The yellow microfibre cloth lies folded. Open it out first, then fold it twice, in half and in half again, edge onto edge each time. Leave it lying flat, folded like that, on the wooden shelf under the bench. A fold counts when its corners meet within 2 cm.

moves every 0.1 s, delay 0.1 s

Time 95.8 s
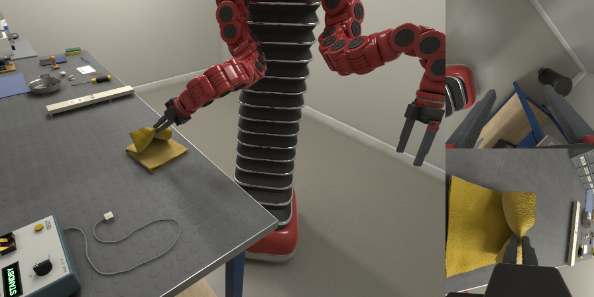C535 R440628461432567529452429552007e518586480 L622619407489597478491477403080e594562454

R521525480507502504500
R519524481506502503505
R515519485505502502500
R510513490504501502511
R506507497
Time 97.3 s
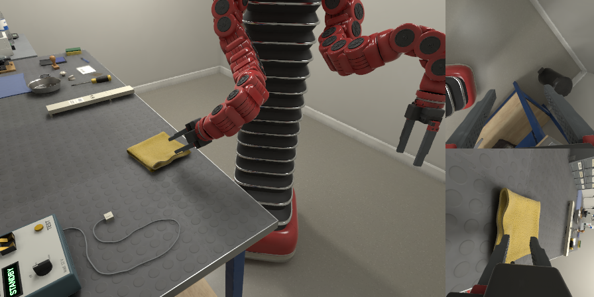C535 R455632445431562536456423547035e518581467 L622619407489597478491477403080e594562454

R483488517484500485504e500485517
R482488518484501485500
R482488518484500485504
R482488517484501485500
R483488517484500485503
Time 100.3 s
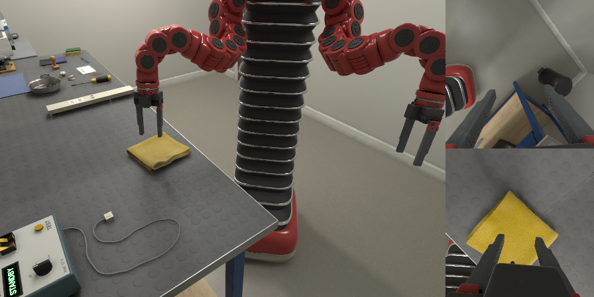C535 R436627451494599487401495512051e486567475 L622618407489597478491477403080e594562454

R500508489503477500500e487501497
R499507489503477500494e486502497
R499507488504477500500e484502496
R498507488503478500500e485500496
R498507488503478500500
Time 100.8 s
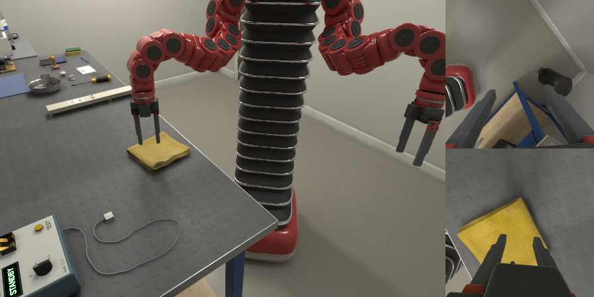C535 R436631445498600491403496477044e481567473 L622618407489597478491477403080e594562454

R498507489503478500500
R499507489503478500500
R499507489503478500500
R499508489503479500500
R498508490502480500500
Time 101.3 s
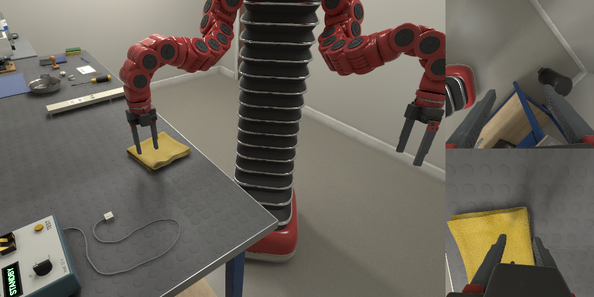C535 R435635440500600497416499446044e474567472 L622618407489597478491477403080e594562454

R499512493502486500500
R500514497501492500500
R501516499500497500500
R500516501
R501514501
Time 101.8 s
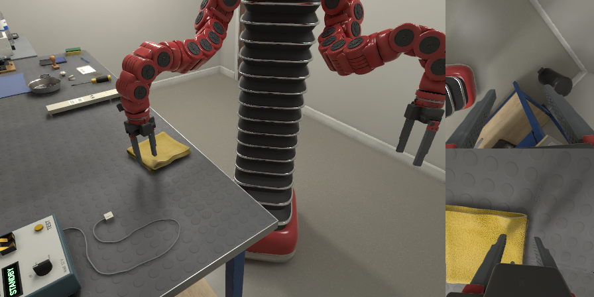C535 R434640437500600501428501431044e468568472 L622618407489597478491477403080e594562454

R501511502499500500493
R502506502
R503502504500500500492
R504500505
R505499505500500500492
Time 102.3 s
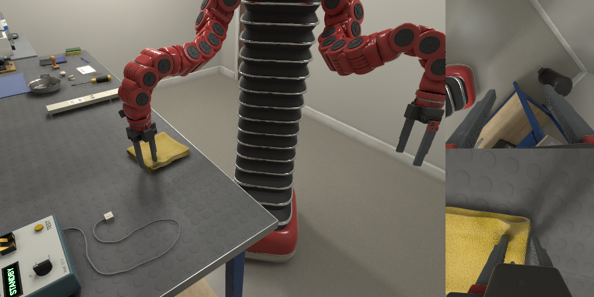C535 R435645437501600500428500431036e468571473 L622618407489597478491477403080e594562454

R505500505
R505499505500500500492
R505500505
R504499505500500500492
R503499504
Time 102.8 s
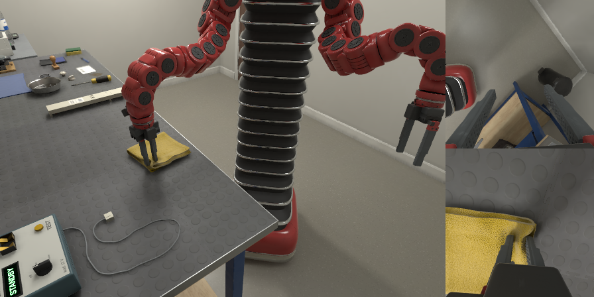C535 R437645439501600500428500430020e472571473 L622618407489597478491477403080e594562454

R502499503500500500495
R502500503
R501500503500500500497
R501500502
R500498501
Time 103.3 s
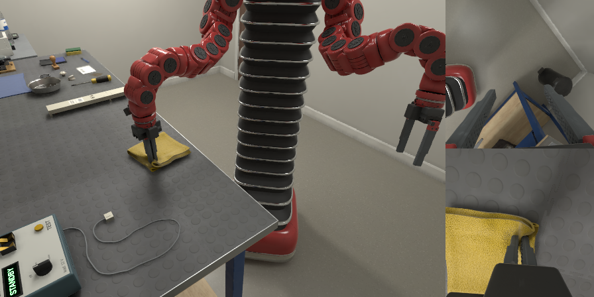C535 R438645440501600500428501431005e474572473 L622618407489597478491477403080e594562454

R499491501
R498484502
R495482503
R493485504
R493492505
